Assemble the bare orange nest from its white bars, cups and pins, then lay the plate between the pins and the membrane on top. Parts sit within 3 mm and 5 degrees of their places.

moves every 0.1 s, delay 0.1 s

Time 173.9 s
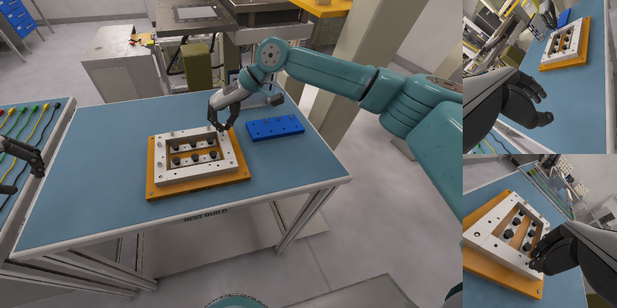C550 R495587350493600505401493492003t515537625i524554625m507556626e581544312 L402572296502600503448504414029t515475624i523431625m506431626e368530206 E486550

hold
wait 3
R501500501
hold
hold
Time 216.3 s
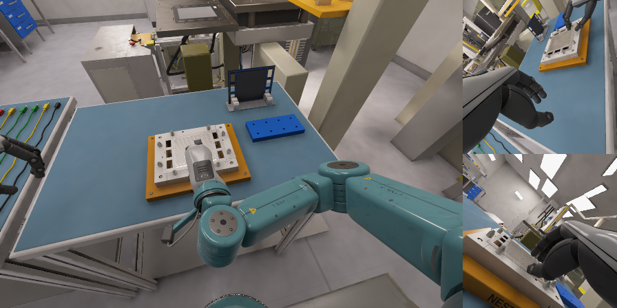C550 R482585323484577562481436574014t515529625i523558624m506558624e562581299 L402572296502600503448504414029t515475624i523431625m506431626e368530206 E486550

R524478556490500497500t500505500i500502501m501501501
R526478559490500498500
R527477560490500498500t500502499e528470514
R527477561490500498500m500501500e523468513
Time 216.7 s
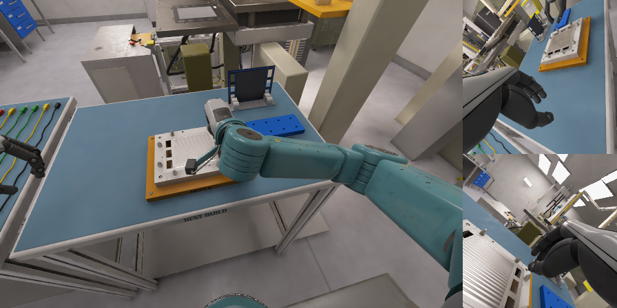C550 R493576347487586550479449583011t515533625i523559625m506559625e574571305 L402572296502600503448504414029t515475624i523431625m506431626e368530206 E486550

R526478563490500498500e516470512
R525480563490500498500e508472511
R524481562490500497500e501472511
R525482562491500497500e495472511
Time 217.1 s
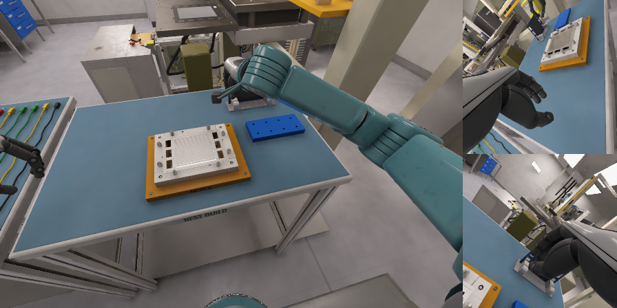C550 R503568370490592538478461589011t515534624i523560625m506560625e579561308 L402572296502600503448504414029t515475624i523431625m506431626e368530206 E486550

R526485561491500497500e488472511
R524490556491500498500e482473511
R520493550491500498500
R518498544492500497500
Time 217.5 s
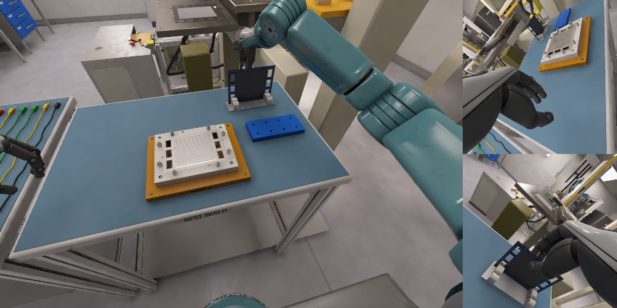C550 R514562397493597522476477594011t515534624i523560625m506560625e571546314 L402572296502600503449504414029t515475624i523431625m506431626e368530206 E486550

R514507536493500497500
R509514525494500497500
R504512512
R501505503
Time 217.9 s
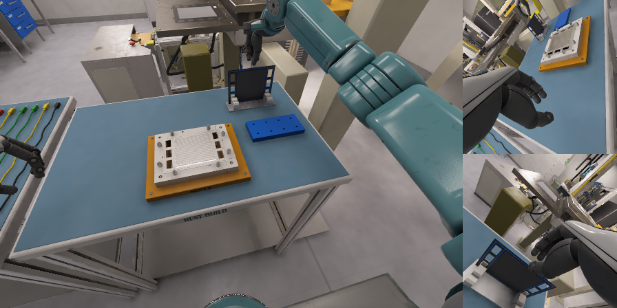C550 R519565408496599513475486596011t515534624i523560625m506560625e560538316 L402572296502600503449504414029t515475624i523431625m506431626e368530206 E486550

hold
hold
hold
hold
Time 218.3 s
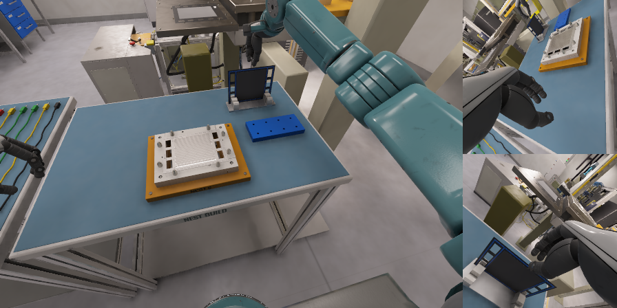C550 R519565408497599514475486596011t515534624i523560625m506560625e560538316 L402572296502600503448504414029t515475624i523431625m506431626e368530206 E486550

hold
R499501500
hold
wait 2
R500502499t500497500i500503500m500502500
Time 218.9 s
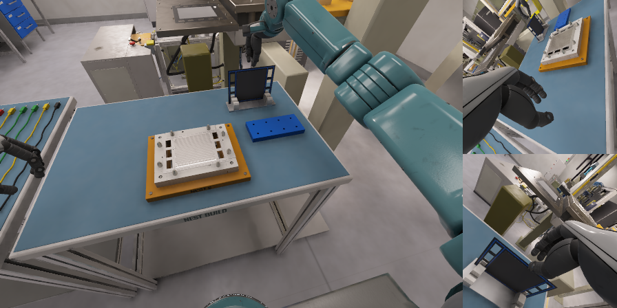C550 R519566408497599514475486596011t515534624i523560625m506560625e560538316 L402572296502600503448504414029t515475624i523431625m506431626e368530206 E486550

R500505498
R500509498
R500512499
R501513500
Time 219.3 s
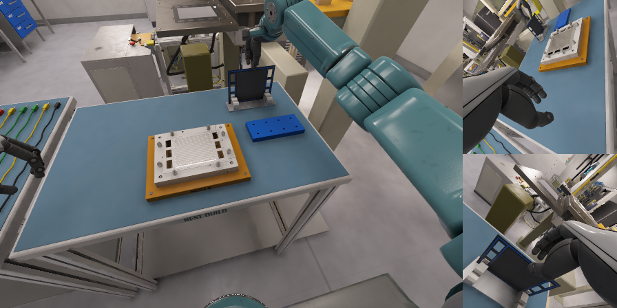C550 R518568407497599514475486596016t515531624i523562625m506562625e561540316 L402572296502600503448504414029t515475624i523431625m506431626e368530206 E486550

R501512501
R500507501
R500502500
hold
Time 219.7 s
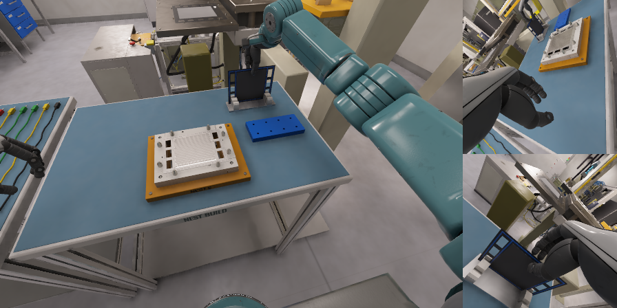C550 R519572408497599514475486596016t515531624i523562625m506562625e561542316 L402572296502600503448504414029t515475624i523431625m506431626e368530206 E486550

hold
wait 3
R500499500
hold
hold
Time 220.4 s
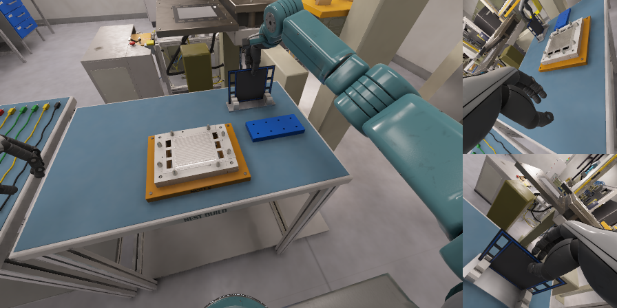C550 R519572407497599514475486596016t515531624i523562625m506562625e561543316 L402572296502600503448504414029t515475624i523431625m506431626e368530206 E486550

hold
Rt500505500i500495500m500495500
hold
Ri500494500m500495500
Rt500504500i500494500m500495500
Rt500504500i500494500m500495500
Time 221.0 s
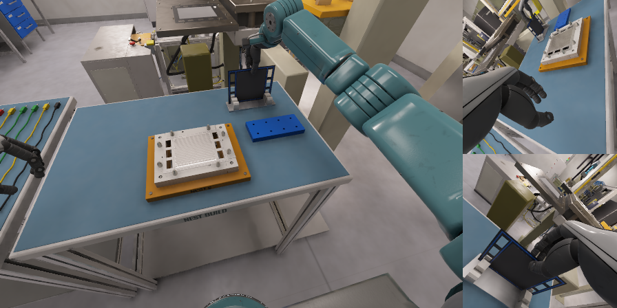C550 R519572407497599514475486596006t515536624i524557626m506557625e561542316 L402572296502600503448504414029t515475624i523431625m506431626e368530206 E486550

Ri500494500m500495500
Rt500504500
Rt500504499i499497499m500498499
Rt501513495i498493497m499495496
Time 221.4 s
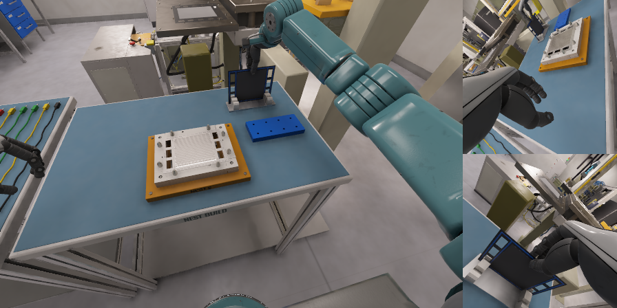C550 R519572407497599514475486596000t515538625i524552626m506552626e561542316 L402572296502600503448504414029t515475624i523431625m506431626e368530206 E486550

Rt502521491i497490495m499491494
Rt503522490i497489494m499490494
Ri497488495m499490495
hold
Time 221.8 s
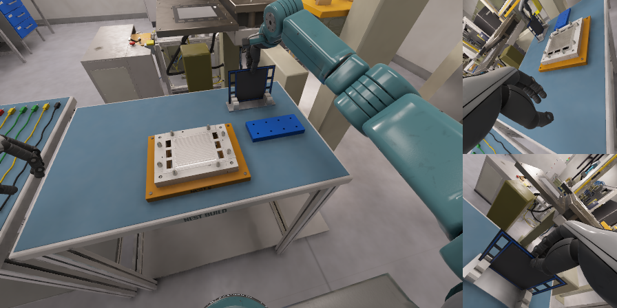C550 R519572407497599514475486596000t515541624i523551625m506552625e561542316 L402572296502600503448504414029t515475624i523431625m506431626e368530206 E486550

R500499500
R500496500
R500491500
R500484500
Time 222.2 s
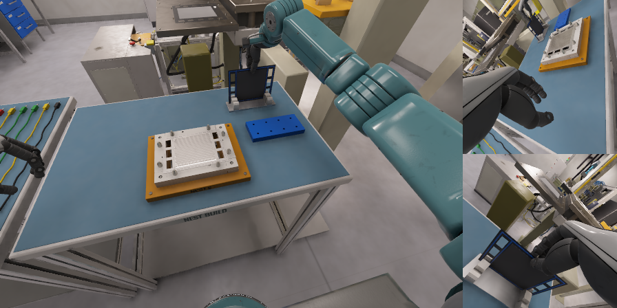C550 R519571407497599514475486596000t515541624i523551626m506552625e561542316 L402572296502600503448504414029t515475624i523431625m506431626e368530206 E486550

R500478500
R500475499
R499475499
R499482500
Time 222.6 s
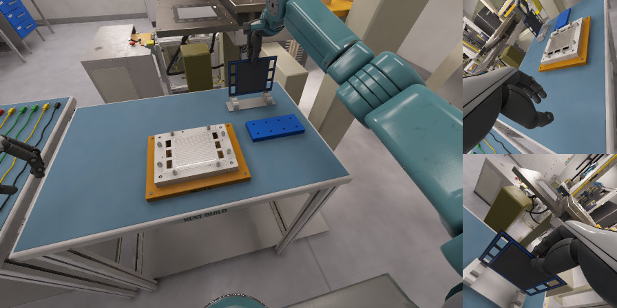C550 R519562407497599514475486596000t515541624i523551626m506552625e560536316 L402572296502600503448504414029t515475624i523431625m506431626e368530206 E486550

R499492500
hold
hold
hold
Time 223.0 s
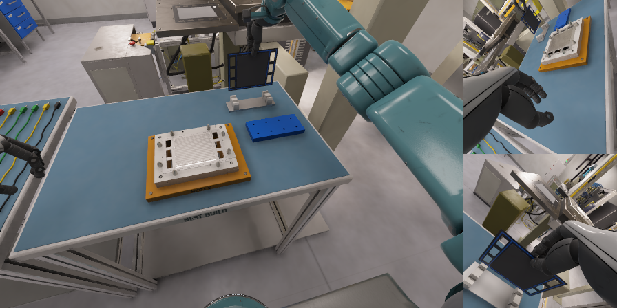C550 R518558407497599514475486596000t515541624i523551626m506552625e559535316 L402572296502600503448504414029t515475624i523431625m506431626e368530206 E486550

R495493489504500501500
R490488477509500503500
R484489464511500503500e536524495
R478494455511500503500e531522493
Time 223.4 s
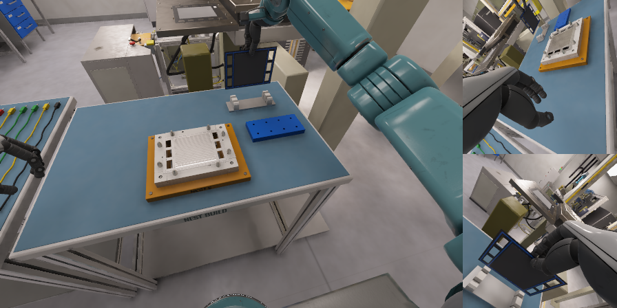C550 R514554399494597525476475594000t515541623i523551626m506552625e569542315 L402572296502600503448504414029t515475624i523431625m506431626e368530206 E486550

R473497448511500503500
R470498445511500503500
R470501444511500503500
R470505444511500503500
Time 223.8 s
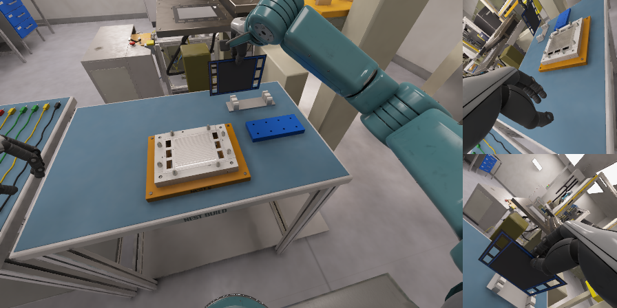C550 R504553380490592539477460589000t515541623i523551626m506552625e575549313 L402572296502600503448504414029t515475624i523431625m506431626e368530206 E486550

R471506444511500503500
R471505445511500503500e486516498
R471507446512500503500e480514498
R471509446512500503500e474516498
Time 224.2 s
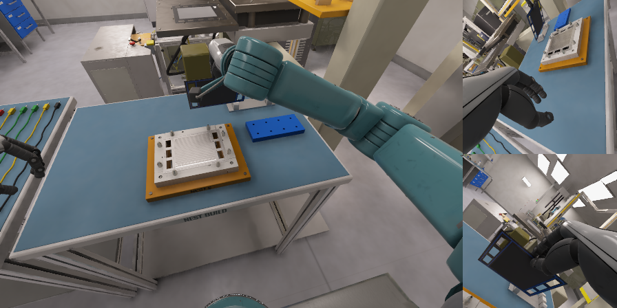C550 R490556354486581556480442579000t515541623i523551626m506552625e570558311 L402572296502600503448504414029t515475624i523431625m506431626e368530206 E486550

R472511447512500503500e469517496
R473515449512500503500e467518494
R477519456512500503500t502520491i497487494e471518492
R482524467510500503500e479522489
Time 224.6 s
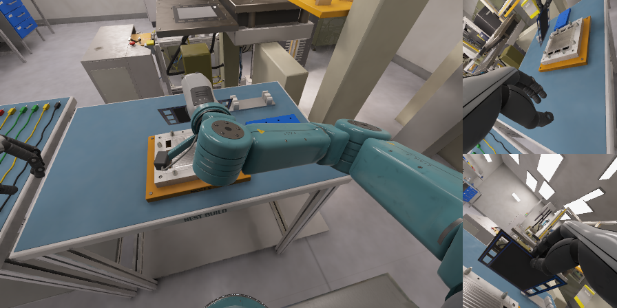C550 R479561333482569570483428567000t515541623i524551626m506552625e558566309 L402572296502600503448504414029t515475624i523431625m506431626e368530206 E486550

R489518481507500502500e488518490
R496508492e496509495
hold
hold
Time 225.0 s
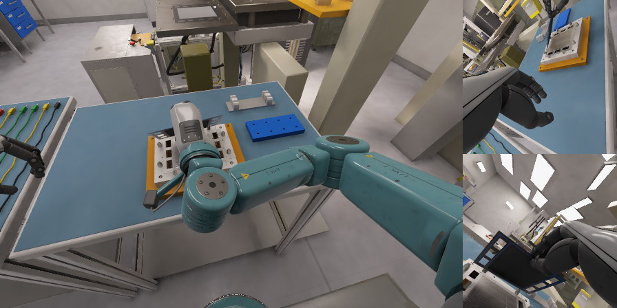C550 R476565328481564574484423562000t515540624i525550625m506552625e555571306 L402572296502600503448504414029t515475624i523431625m506431626e368530206 E486550

hold
hold
R499506504499505502500
R498512506499509504500e490514490
R499514504e493517488
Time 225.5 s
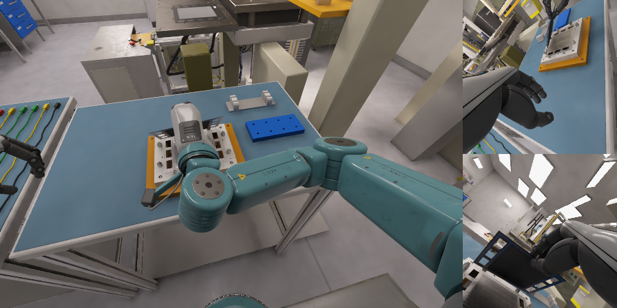C550 R476568330484564575491424564000t515540624i525550625m506552625e552573304 L402572296502600503449504414029t515475624i523431625m506431626e368530206 E486550

R501513500500502501500e500515490
R502513496e502517488
R502514491e502520485
R502517487e503522482
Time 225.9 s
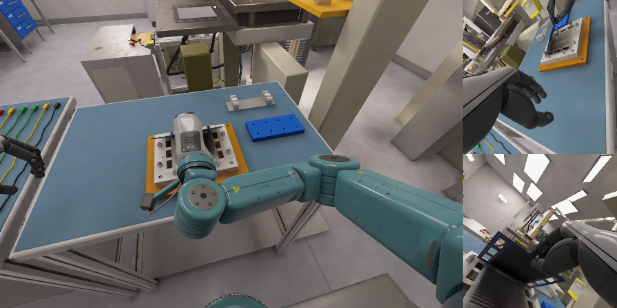C550 R477574328485564575493424564000t515540624i525550625m506552625e553581299 L402572296502600503448504414029t515475624i523431625m506431626e368530206 E486550

R503520487e505523480
R504523488e507523478
R503524490e507521479
R502515494e505512486
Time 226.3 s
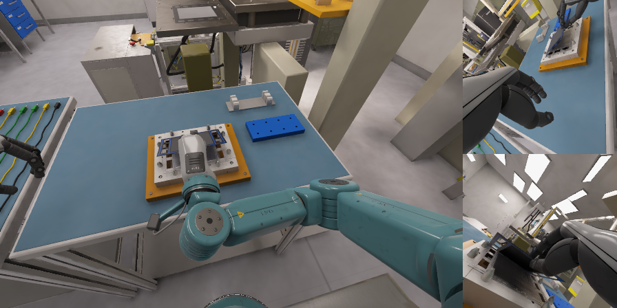C550 R478582323485564575493423564000t515539624i525549625m506551625e555588292 L402572296502600503448504414029t515475624i523431625m506431626e368530206 E486550

hold
hold
Rt503524490
R500502500
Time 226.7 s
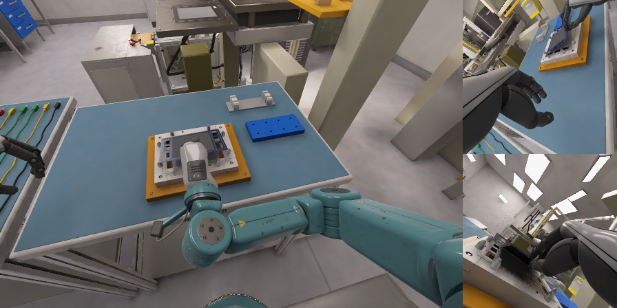C550 R478584322485564575492423563000t514538624i524549625m506551625e556591289 L402572296502600503448504414029t515475624i523431625m506431626e368530206 E486550

R500507498499501499500
R501513495500502499500
R501514495
R500513497499501500500
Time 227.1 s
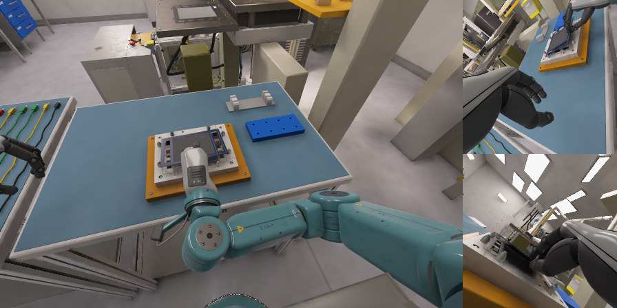C550 R479588321487563576493423563000t514537625i524549625m506552625e556593287 L402572296502600503448504414029t515475624i523431625m506431626e368530206 E486550

R500508499
R500503500t504526489i496491496m500490495
hold
hold
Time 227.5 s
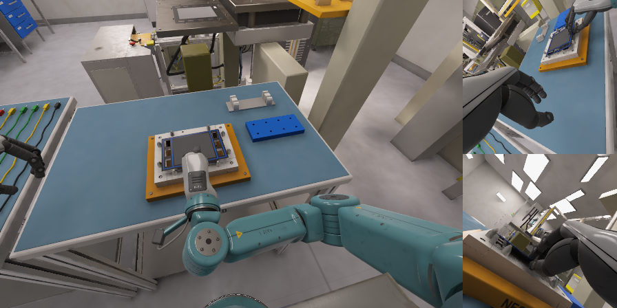C550 R479590321487563577494422563000t515536625i523549625m507553625e556594286 L402572296502600503448504414029t515475624i523431625m506431626e368530206 E486550

Rt503520493i498492497m499492497
R500501501t501507498i500497499m499497499
Rt500499500i501500500m499500500
Rt500498500i500501500m500501500
R500501500t500498500i500502500m500502500
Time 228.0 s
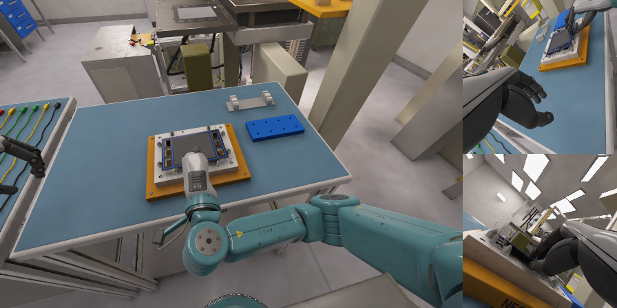C550 R479590321487563576494423563001t514536625i524551625m507553625e556594286 L402572296502600503448504414029t515475624i523431625m506431626e368530206 E486550

R500500499t500497500i500502500m500503500e500504496
R500500497t500494500i500507500m500506499e500506492
R501500496i500509500m500505500e501506491
R501499494499500500500t501493500i499508499
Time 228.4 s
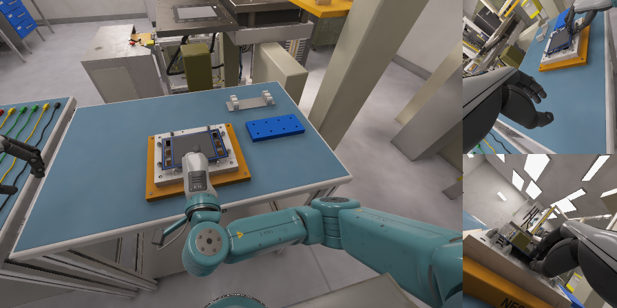C550 R479590320487564576493423564007t515535624i524556625m507558625e557595283 L402572296502600503448504414029t515475624i523431625m506431626e368530206 E486550

R502498494498500499500t500495501i499503500
R501495495494500498500t500498501
R503491497490499498500t500499501i500499501
R514486506487495497500t500502500i500499500
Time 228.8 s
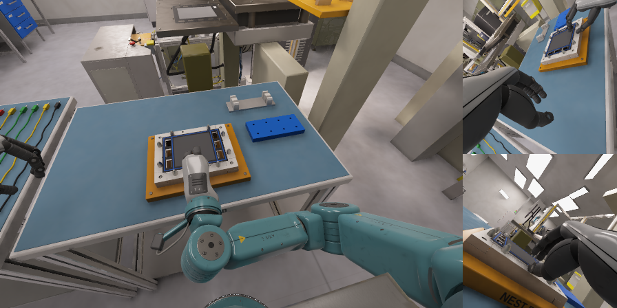C550 R479589317488569571492428569016t515530625i523561625m507560625e555596283 L402572296502600503448504414029t515475624i523431625m506431626e368530206 E486550

R526481517486491496500t500504500
R541478528484489496500e544481522
R551476534483487495500e556473524
R556475535483486494500e562467520
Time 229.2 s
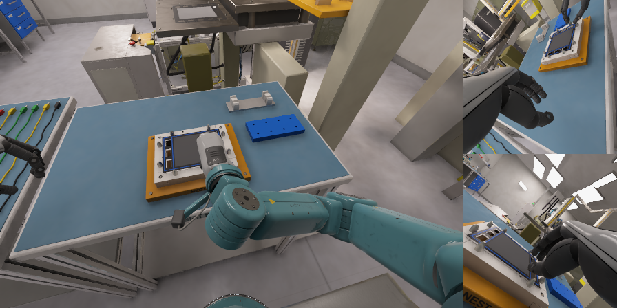C550 R493581325484584552478446581012t515533625i523560625m507560625e573589291 L402572296502600503448504414029t515475624i523431625m506431626e368530206 E486550

R556477534483487493500e561463513
R556477534483487492500e559454509
R553478534483487492500e550453506
R542481528485488492500e531463506
